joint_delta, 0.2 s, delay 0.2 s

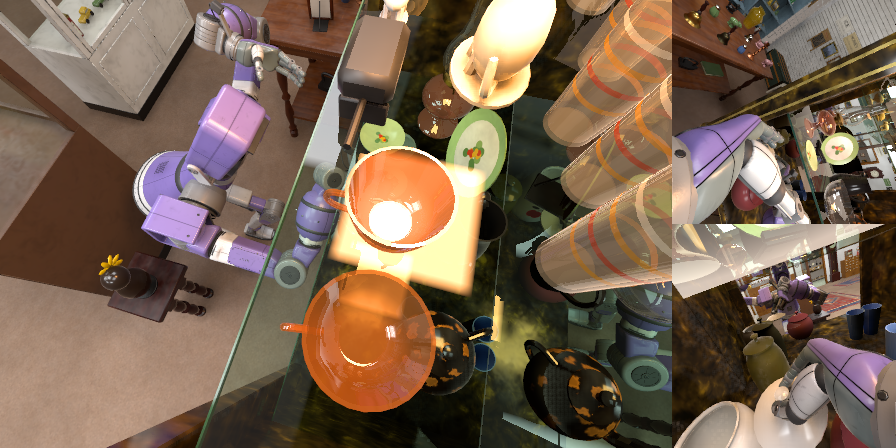R joints 117 6 -53 100 28 -88 110, 642 137 892, 31 72 -62, 92 -39 0, 9, tips 14 28 124, 16 60 125, 6 45 63, -10 42 56. L joints 76 104 59 137 -67 86 -14, 316 199 1141, 72 -69 0, -63 -66 41, 96, tips 15 12 123, 21 -106 124, 4 -106 125, -13 -107 122. Torso joints 145. Camera 624 -358 1726, -11 34 -93, 96 27 -2

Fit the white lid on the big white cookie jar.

R605399429411504461604491t501510498i501492497m500500500r500500500 L500503501496502500498500 T498
